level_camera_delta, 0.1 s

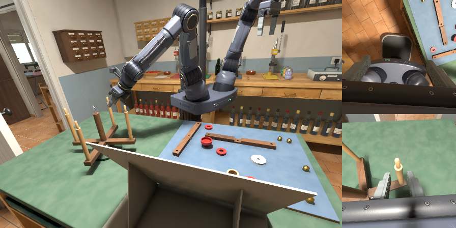R -320 260 750, -68 71 20, 29 1 96, 32. L 455 -10 839, 0 100 0, -79 0 -61, 110. Base. Camera 459, -3 42 91, 100 7 0

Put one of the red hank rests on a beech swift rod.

R538484482500499500500 L500500500500500500500
